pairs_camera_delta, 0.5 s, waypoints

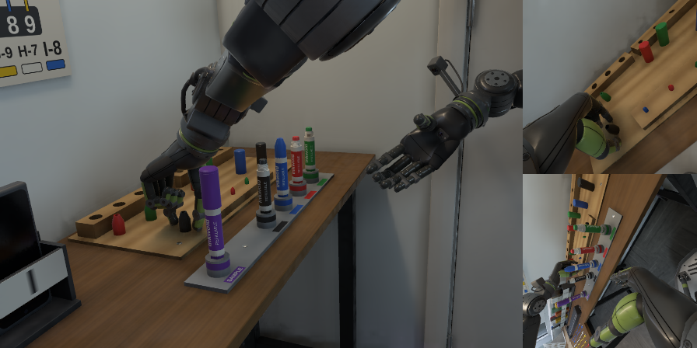R 212 -43 766, -68 19 -71, -44 67 60, 96, tips 15 -12 123, 21 106 124, 4 106 125, -13 107 122, -28 104 102. L -116 69 734, 6 95 30, 84 11 -53, 18, tips 15 -24 124, 15 -69 125, 6 -43 74, -10 -40 66, -21 -39 60. Camera 1045, -6 -95 -30

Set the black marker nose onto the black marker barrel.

R: position x=+0 y=+0 z=+0 thumb thumb_x=+0 thumb_y=+0 thumb_z=+0 | L: position x=-1 y=+0 z=+0 grip=-15 thumb thumb_x=+0 thumb_y=-11 thumb_z=+0 index index_x=+1 index_y=+10 index_z=+0 middle middle_x=+0 middle_y=+0 middle_z=+1 ring ring_x=+0 ring_y=+0 ring_z=+0 little little_x=+0 little_y=+0 little_z=+0
